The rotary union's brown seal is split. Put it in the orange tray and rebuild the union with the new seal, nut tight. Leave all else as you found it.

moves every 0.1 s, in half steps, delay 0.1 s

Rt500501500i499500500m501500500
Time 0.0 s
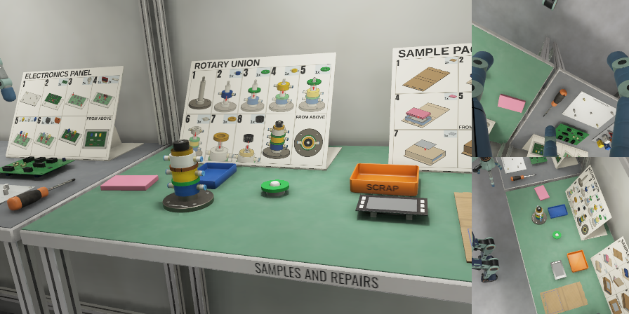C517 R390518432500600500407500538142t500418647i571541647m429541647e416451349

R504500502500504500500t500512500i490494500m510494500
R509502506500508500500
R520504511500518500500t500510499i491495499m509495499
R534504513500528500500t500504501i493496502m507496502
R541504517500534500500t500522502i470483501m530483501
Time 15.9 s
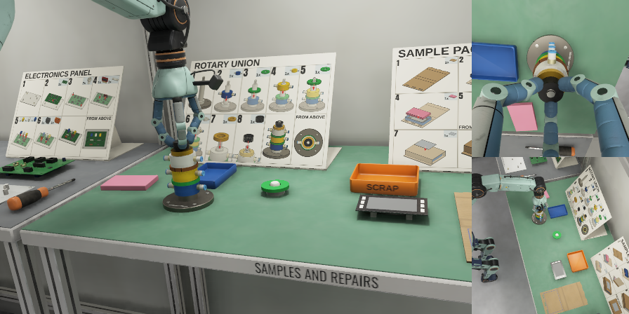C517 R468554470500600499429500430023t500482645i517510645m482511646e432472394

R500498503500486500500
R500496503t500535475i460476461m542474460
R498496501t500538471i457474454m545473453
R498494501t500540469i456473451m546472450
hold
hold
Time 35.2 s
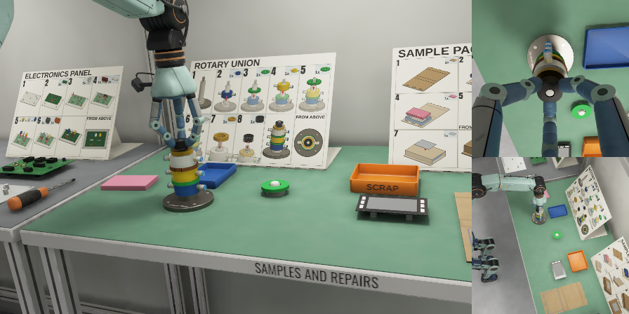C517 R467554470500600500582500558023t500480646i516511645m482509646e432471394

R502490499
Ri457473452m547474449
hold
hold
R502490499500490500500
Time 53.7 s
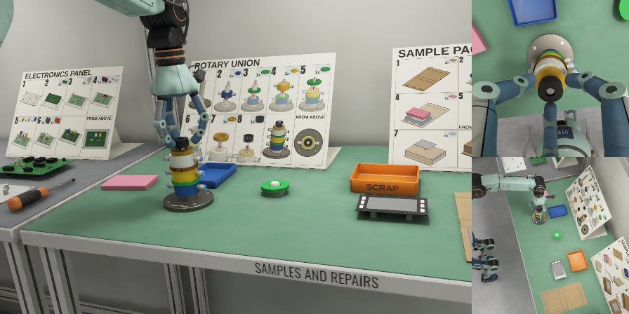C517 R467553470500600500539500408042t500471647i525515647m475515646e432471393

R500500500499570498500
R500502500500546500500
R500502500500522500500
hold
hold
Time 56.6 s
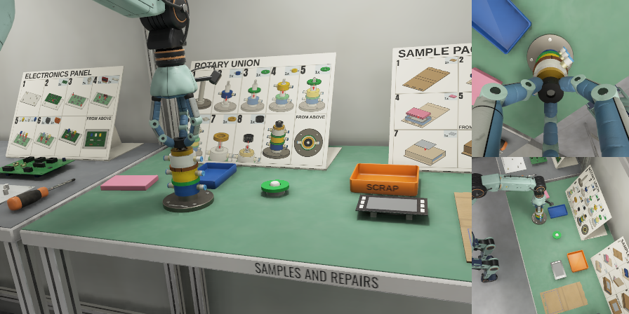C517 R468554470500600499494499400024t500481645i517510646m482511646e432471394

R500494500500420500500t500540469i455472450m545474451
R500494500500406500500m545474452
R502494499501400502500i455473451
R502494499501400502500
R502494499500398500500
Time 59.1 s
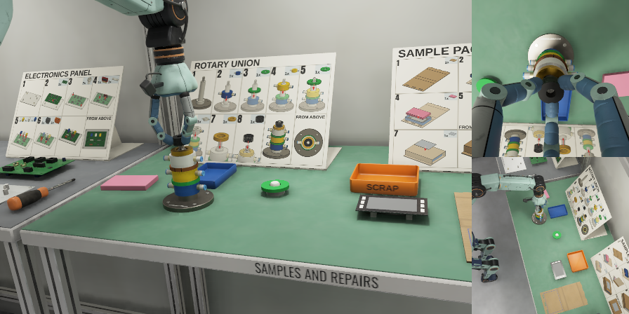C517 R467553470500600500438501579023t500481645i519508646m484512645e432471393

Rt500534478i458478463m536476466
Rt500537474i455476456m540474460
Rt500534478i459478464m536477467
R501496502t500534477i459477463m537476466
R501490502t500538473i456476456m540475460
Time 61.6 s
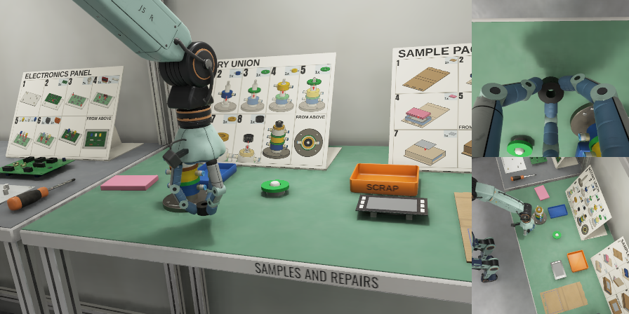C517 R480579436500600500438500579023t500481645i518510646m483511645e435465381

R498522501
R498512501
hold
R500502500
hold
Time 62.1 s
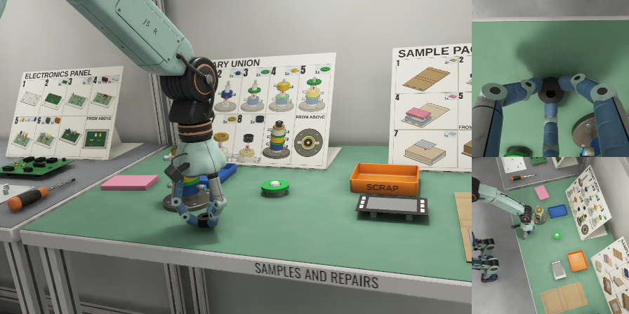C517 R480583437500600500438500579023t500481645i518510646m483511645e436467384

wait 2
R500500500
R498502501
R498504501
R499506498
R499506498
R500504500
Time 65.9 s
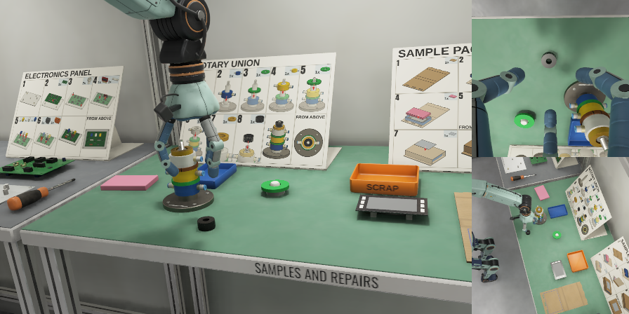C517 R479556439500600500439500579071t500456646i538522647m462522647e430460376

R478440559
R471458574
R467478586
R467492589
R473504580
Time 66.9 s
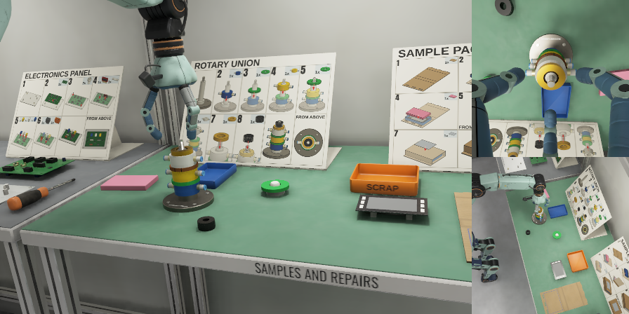C517 R467550470500600499439501579071t500456646i538522647m462522647e431471393

R500546500
R498540501
R500528500
R502518499
hold
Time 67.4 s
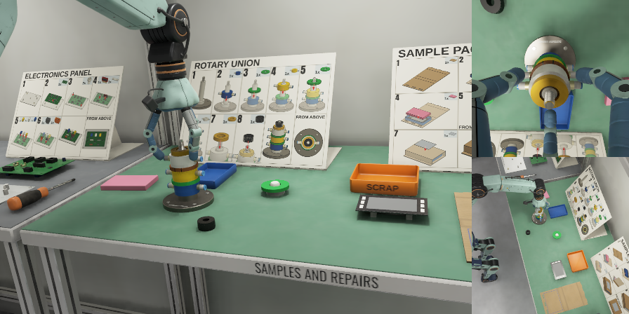C517 R467560470500600500438500579071t500456646i538522647m462522647e432472395

R501502502
hold
hold
Rt500505500i496498500m504497500
hold
Ri496497500m504497500
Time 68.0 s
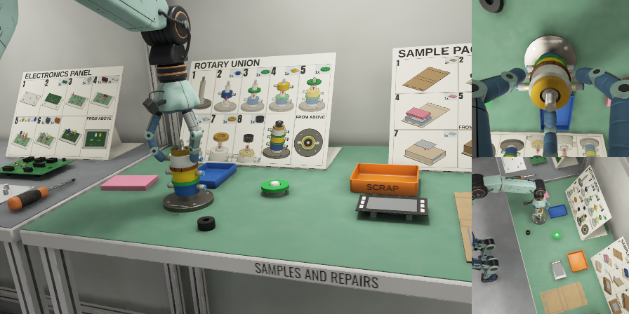C517 R467561470500600500438500579068t500459646i536521647m463521647e432473395

Rt500504500i496497500m505498500
Rt500504500i496497500m505498500
Rt500504500i496498500m505498500
Rt500504500i496498500m505497500
Rt500504500i496498500m505497500
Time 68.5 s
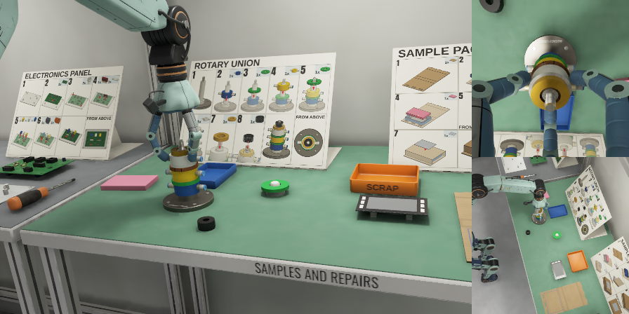C517 R467561470500600500438500579053t500465646i530517647m471517647e432473395

Rt500499500i496498500m505497500
Rt500503499i495497498m505497498
R499502498t500512496i485491494m515491494
Rt500521493i475486489m524486488
R502500499t500523492i473485487m527485486
hold
Rt500521492i474484487
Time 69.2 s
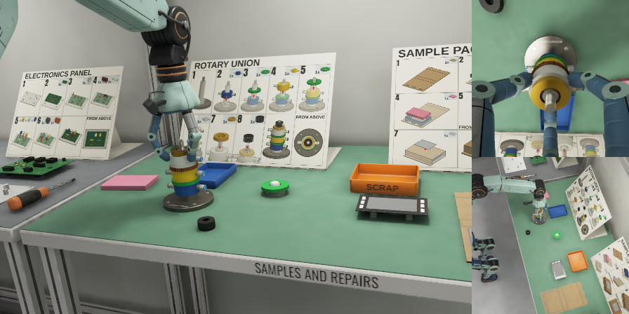C517 R468561470500600500438500579047t500468646i527517646m473516646e432473395

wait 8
Ri475483487
hold
hold
hold
R500498500
R500496500
R500490500
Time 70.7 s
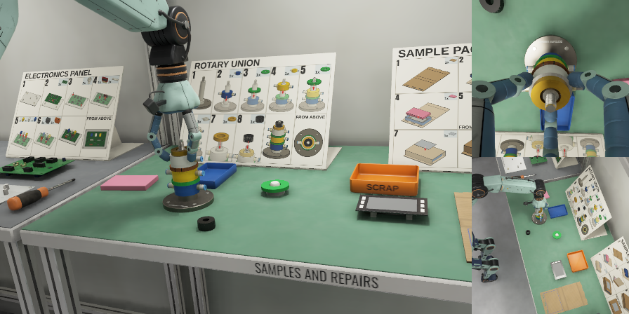C517 R468561470500600500439500579047t500468646i528516646m474516646e432473395

R499486498
R499484498
R500484500m525483487
R499484498
R499484498
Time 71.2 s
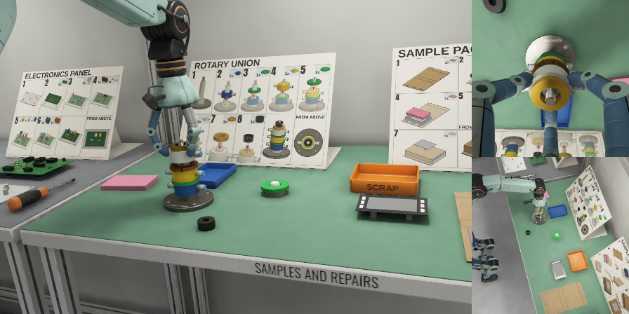C517 R468558470500600500439500579047t500468646i528516646m474516646e432472394

R499488498
R500492500
hold
hold
hold
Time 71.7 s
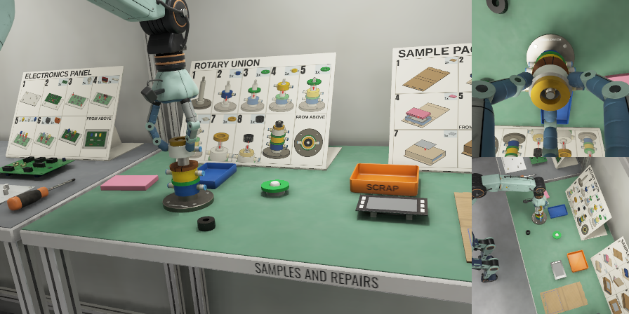C517 R467556470500600500439500579047t500468646i528516646m474515646e432472394

R500496500
R499492498
R499488498
R499484498
R500478497
R500472497
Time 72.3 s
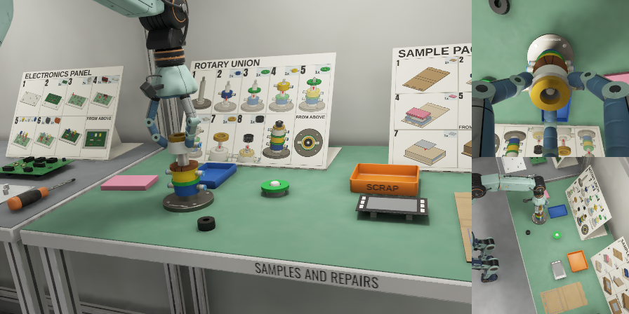C517 R467553470500600500438500579047t500468646i528516646m474515646e432471393

R500468500
R496466501
R488468496
R480472492
R469480487
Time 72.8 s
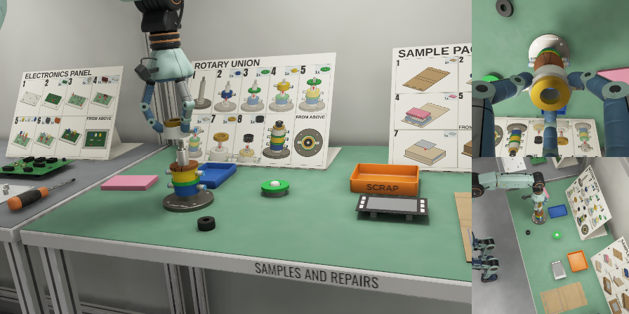C517 R466545469500600500439500579047t500468646i528516646m474515646e430469391

R457488484
R447496481
R442502477i475482487m525485487
R440504476
R442504477
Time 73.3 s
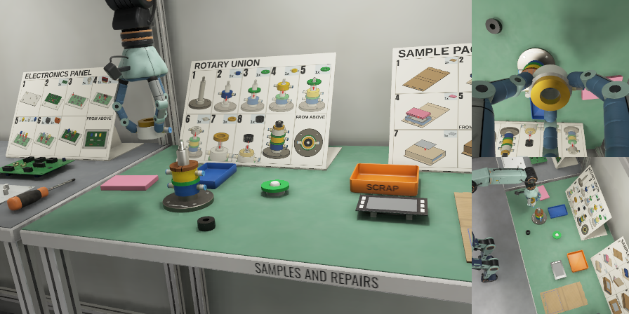C517 R453544464500600500439500579047t500468646i528516646m474516646e425464385

R445510477
R450520481
R457534484
R467542484
R475550488
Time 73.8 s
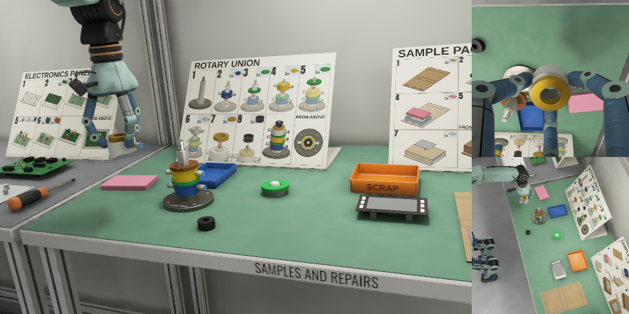C517 R439550459500600500438500579047t500468646i528515646m474516646e420460379

R481554494
R485558496
R491556497
R493554497
R494554499
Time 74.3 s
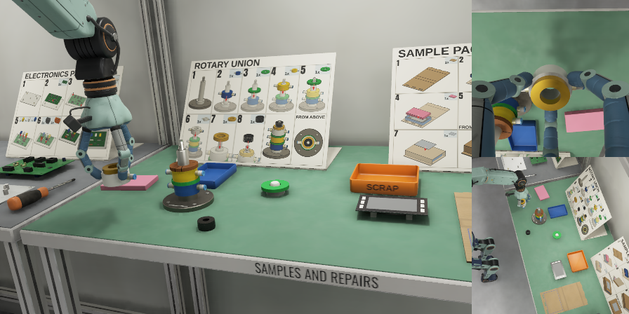C517 R435565457500600500438500579047t500468646i528515646m474516646e419461382

R497552500i474484488m524483488
R502548499
R503538500
R501530502
R500522500
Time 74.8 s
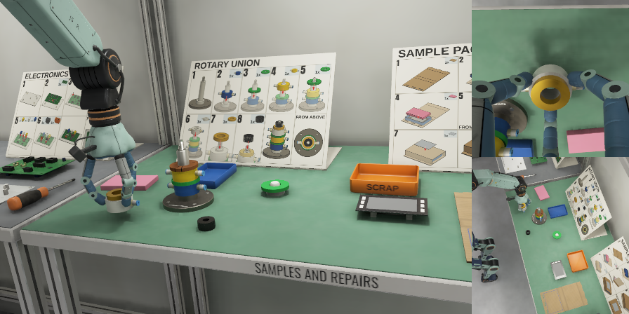C517 R435578458500600500438500579047t500468646i528516646m474515646e421465388

R499516498
R499512498
R502508499
R502504499
hold
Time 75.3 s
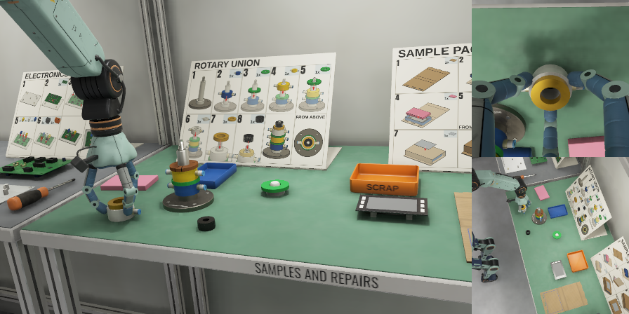C517 R435582457500600500438500579047t500468646i528516646m474515646e421466390

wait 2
R500500500t500511496i486491495m513491495
Rt500499500i499500500m501500500
Rt500498500i502501500m498501500
Rt500497500i503502500m497502500
Rt500493500i507504500m491505500
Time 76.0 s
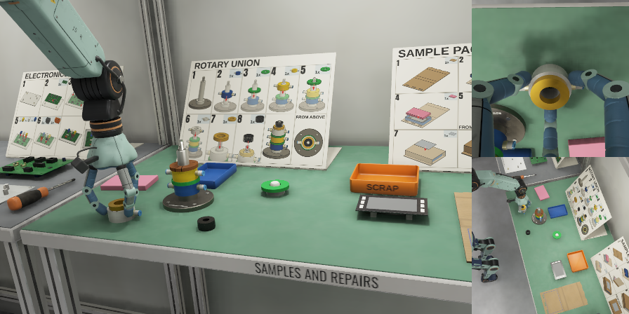C517 R435582457500600500438500579052t500465646i530517647m472516647e421466390

Rt500492500i507504500m491505500
Rt500495500i505503500m494503500
Rt500499500i502502500
Ri500501500
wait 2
R500494500t500496500i504502500m496502500
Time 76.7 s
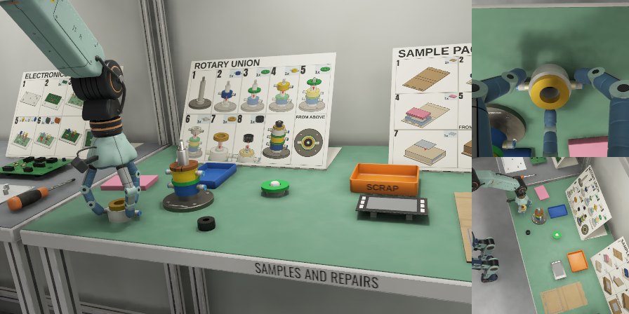C517 R435582457500600500438500579067t500458646i536521647m464521647e421466390

R500486500
R500476500i503502500
R500466500
R500448500
R500430500
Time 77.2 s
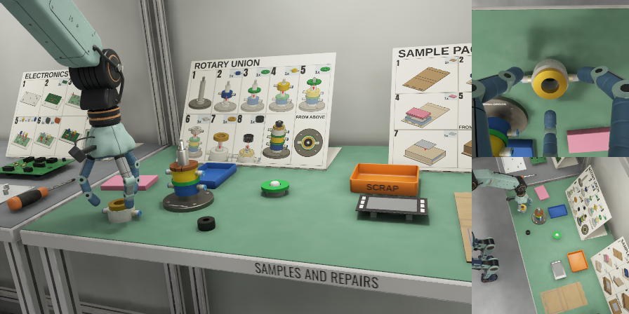C517 R435574457500600500438500579075t500454646i540523647m460523646e420464386

R504418502
R510410508
R522412511
R536420514
R553436519
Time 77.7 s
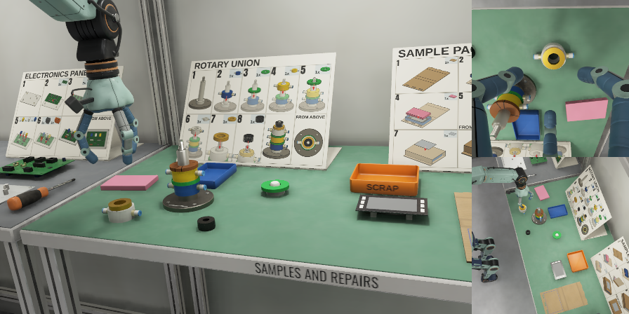C517 R438553459500600500438500579075t500454646i540523647m460523646e419460380

R567454526
R579474533
R587488537
R582502533
R570514527
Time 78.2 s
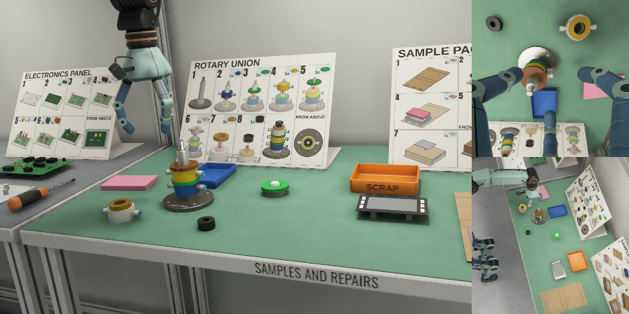C517 R458544467500600500438500579075t500454646i540523647m460523646e426465386

R547528518
R528540509
R512552504
R507558500
R504558499
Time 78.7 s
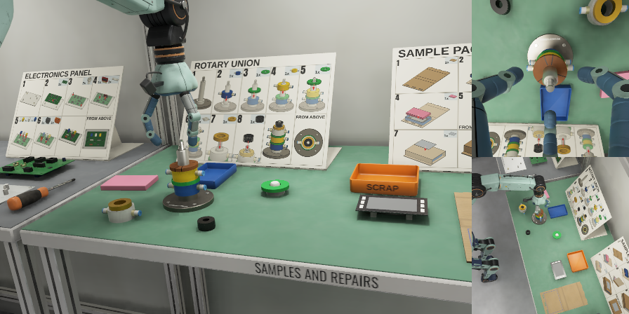C517 R468554470500600500438500579075t500454646i540523647m460523646e432471393

R502552499
R500540500
R497528500
R497520500
R499512498
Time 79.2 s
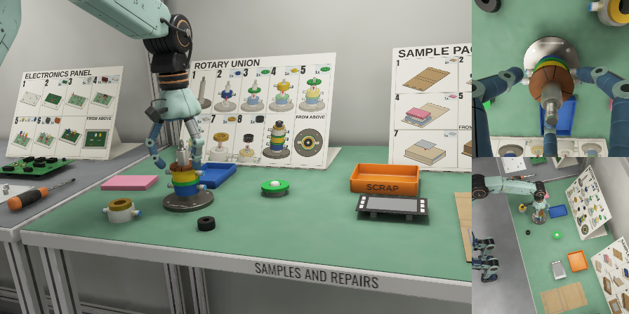C517 R468565470500600500438500579075t500454646i540523647m460523646e433474396

hold
R500500500
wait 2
Rt500505500i496497500m504498500
R498500501
R498498501i496497500m504498500
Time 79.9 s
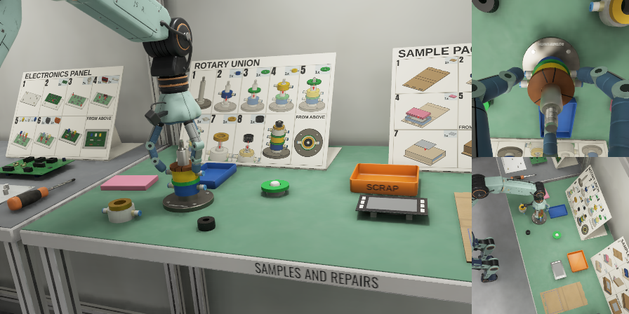C517 R468566470500600500439500579071t500457646i538522647m462522647e433474396

Rt500504500i496498500m504498500
Rt500504500i496498500m504498500
Rt500504500i496498500m504498500
Rt500504500i496498500m504498500
Rt500504500i496498500m504497500
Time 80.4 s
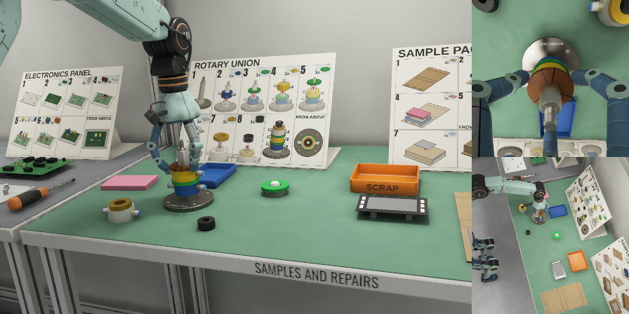C517 R467566470500600500438500579058t500463646i532519647m468519647e433474396

Rt500499500i499500500m501499500
Rt500503499i495497498m505497498
Rt500508498i489494497m511494497
Rt500512497i485491495m514492495
Ri486492496
hold
Rm513493496
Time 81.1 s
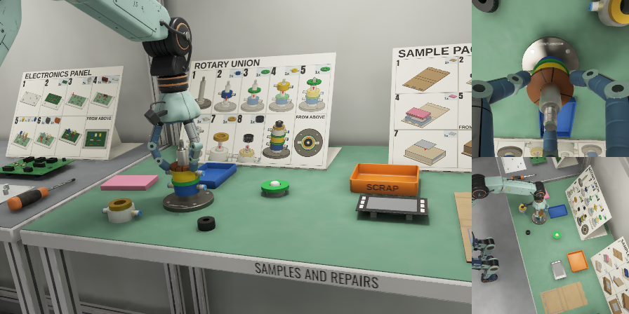C517 R467566470500600500438500579054t500464646i531517646m470517646e433474396

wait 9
R500498500
R500496500m512492496
R500492500
R500488500
R500486500
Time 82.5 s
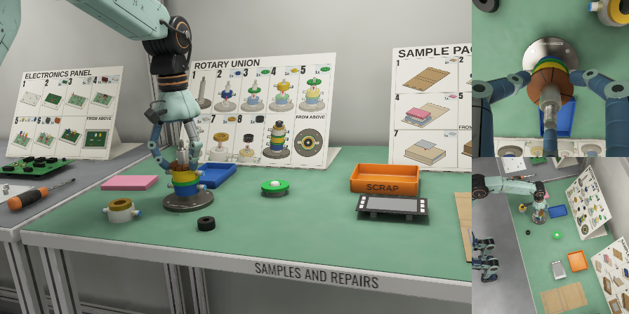C517 R467565470500600500438500579054t500464646i531517646m470517646e433474396

R500486500
R500488500
R500488500
R500490500
R500494500
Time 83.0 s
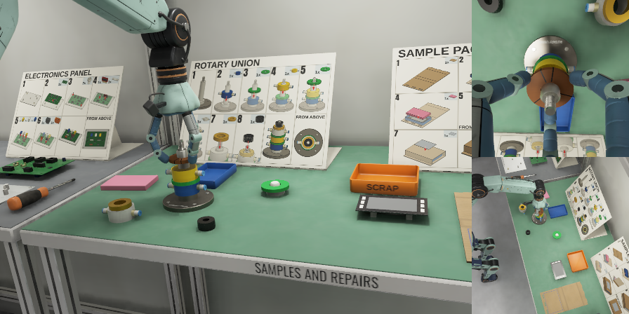C517 R467562470500600500438500579054t500464646i531517646m470517646e432473395

hold
hold
R500496500
R500494500
R500488500
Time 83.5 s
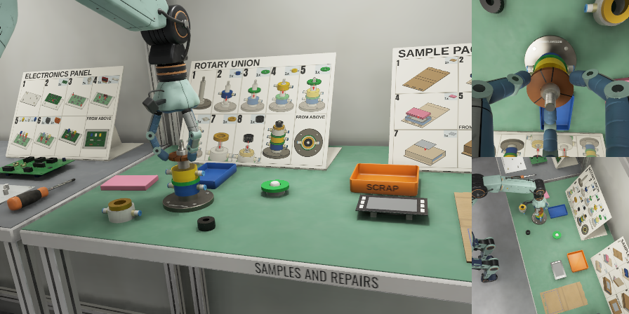C517 R467560470500600500438500579054t500464646i531517646m470517646e432473395

R500484500
R501478502
R501474502
R500468500
R503464500
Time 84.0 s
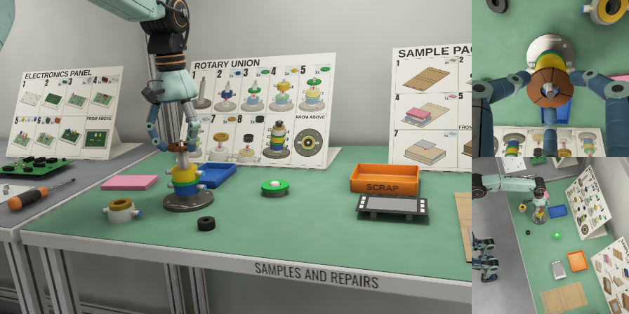C517 R468555470500600500438500579054t500464646i531517646m470517646e432472394

R513466498502502499500
R528470498502506496500
R551478496507510493500
R570488495509512489500
R584498495511514488500
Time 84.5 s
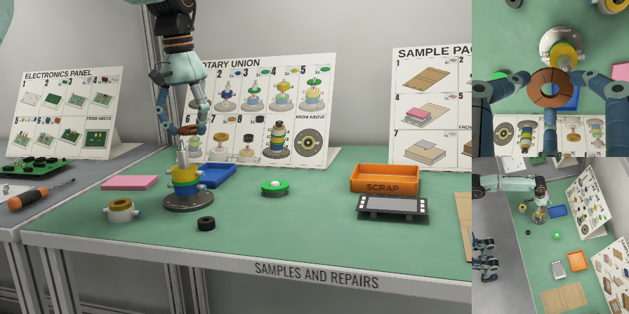C517 R476547470504600503443499582054t500464646i531517646m470517646e433471392

R593504496512516486500
R595508492514518485500
R598508487516518484500
R597506486516518484500
R598508487517518486500
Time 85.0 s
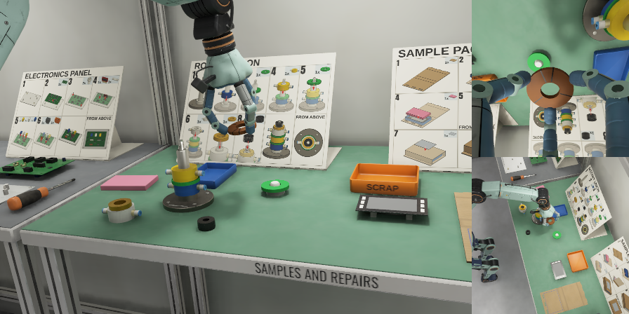C517 R502548468518597514456495590054t500464646i531517646m470517646e439472390

R599512492515516487500
R598514493515516487500
R591520495515514490500t500511497i487492496m511492497
R587528495513514491500
R588530500513512491500
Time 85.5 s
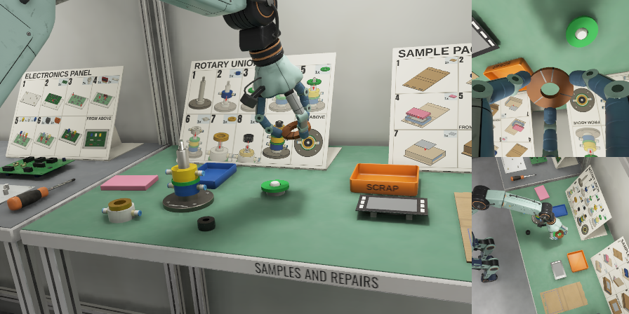C517 R531553466531592524470485594054t500464646i530517646m469517646e451478391

R588530500513510491500
R588536500511510492500
R582538499513510494500
R575536499513510494500
R563530500510508493500
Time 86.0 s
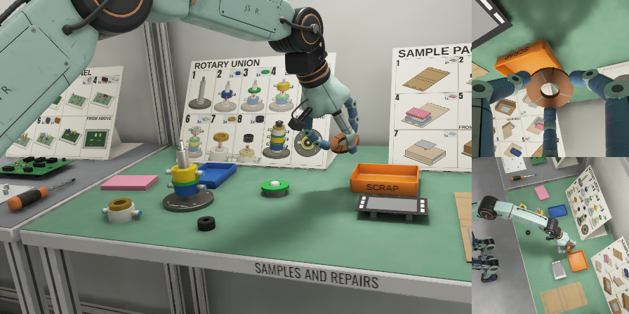C517 R552561466538587530477477595054t500464646i530517646m469517646e461488393

R546522500507506495500
R529514499
R514506500
R504500499502500499500
hold
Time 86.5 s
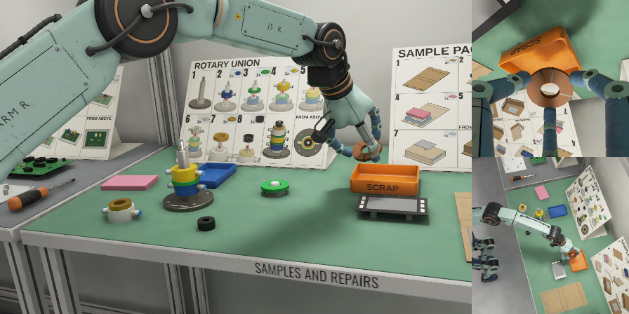C517 R561565466541585532480474594054t500464646i530517646m469517646e467496393

hold
R503502500499498498500
R508504501498496497500
R514508502497492495500
R521512505495486493500
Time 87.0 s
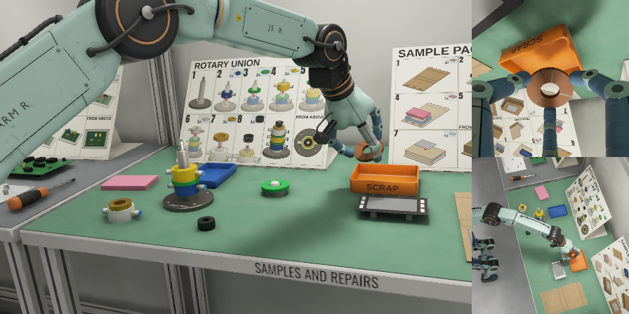C517 R562566466542585532477475594054t500464646i530517646m469517646e468496393

R529516507494482492500
R533520506493482490500
R531522505493482490500
R526520506493484490500
R519518506495490493500
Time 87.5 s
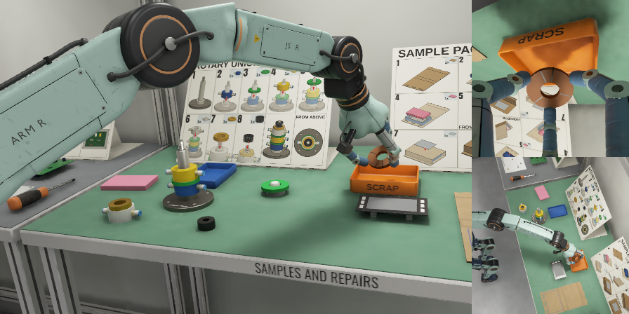C517 R570571468543584534461484590054t500464646i530517646m469517646e473505395

R512518504498494497500
R509516503499496498500
R505514504499498498500
R503514505499498498500
R505514504
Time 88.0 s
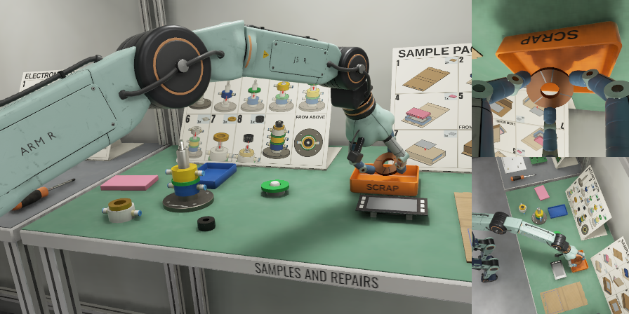C517 R572575469544583534456487589054t500464646i530517646m469517646e476512396

R506512501500498500500
R503510500
R501508502
R501506502498500501500
hold
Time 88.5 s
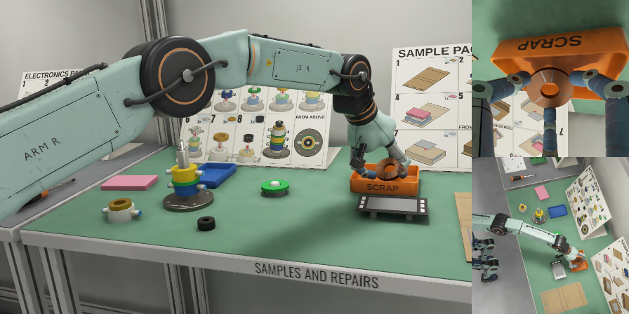C517 R573578469543583534455487588054t500464646i530517646m469517646e477515396

Ri488491496m512493496
R500500500
hold
Rt500509498i491494498m509494498
Rt500503499i497498499m503498499
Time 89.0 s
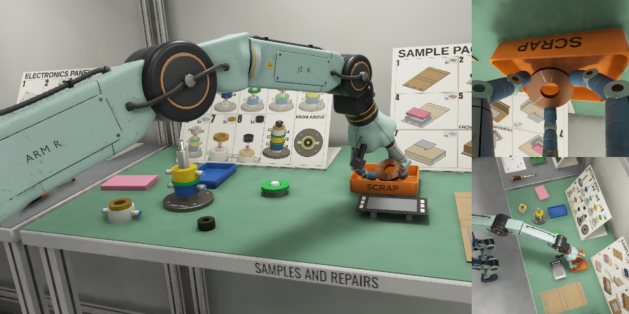C517 R573578469543584534455488588054t500464646i531516646m470517646e477517396

Rt500499500i501501500m499500500
Rt500497500i502502500m497501500
Rt500496500i503502500m496502500
hold
Ri502502500
Rt500499500m498501500
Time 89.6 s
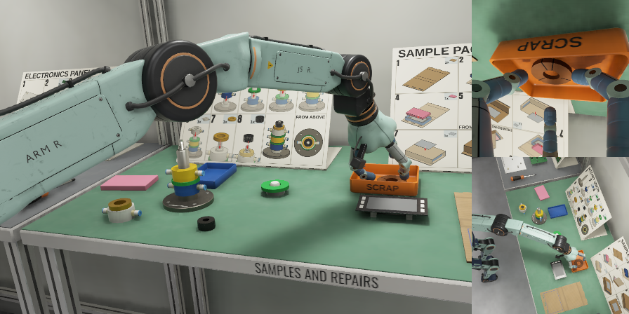C517 R573578469543584534455488588063t500460646i534519647m466519646e477517396

Ri501501500
Ri501501500
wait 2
R499496498
R498492497t500499500
R496486498
R493482497
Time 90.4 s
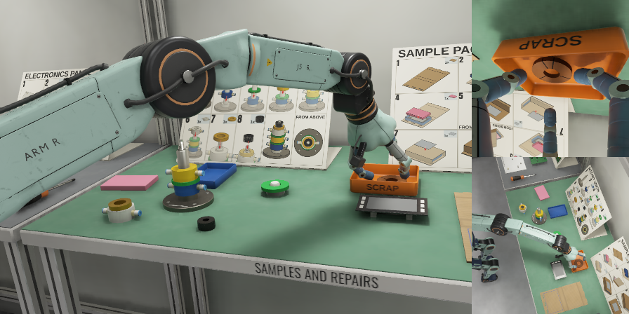C517 R573577469543584534455488588066t500459646i536520647m464520646e477516396

R491476494
R488470494
R480466492498500501500
R468462493497498502500
R454466493492496506500
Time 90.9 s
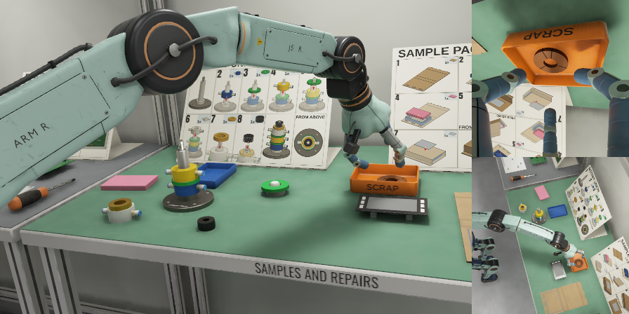C517 R569569467543584533455488588066t500458646i536521647m464520646e474507395

R441474495486496512500
R426486503483494517500
R415498508479490519500
R410502511478488520500
R406500512476488522500
